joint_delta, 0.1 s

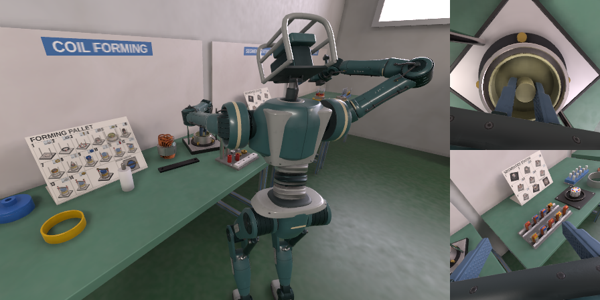R joints 33 137 -4 133 -79 35 49, 402 -321 445, 89 0 -46, 1 -100 0, 110. L joints 81 27 -83 54 -107 84 69, 637 260 84, 13 11 -99, 67 -74 1, 26. Torso joints 365. Base. Camera -675 419 599, 88 -21 -43, -23 -97 2

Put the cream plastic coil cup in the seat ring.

R499500500500500500500500 L487495497488496484496475 B500500500
